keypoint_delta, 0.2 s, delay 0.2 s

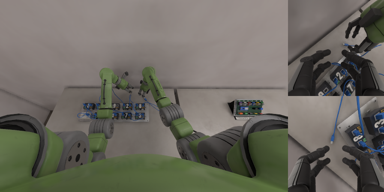R 0 724 438, -14 99 -3, -57 -10 -82, 32, tips 19 -24 146, 18 24 146, -18 25 146, -18 -24 146. L -114 658 446, 43 88 20, 69 -18 -70, 27, tips 19 22 146, 18 -21 147, -18 -21 146, -18 21 147. Base. Head 0 60. Camera 838, 0 87 49, 100 0 0

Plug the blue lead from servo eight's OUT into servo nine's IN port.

R484560510538497490526507519t500503500i500497501m500496501r500503501 L475483488515489467495515441t500499500i500500500m500501500 B500500500 E499500
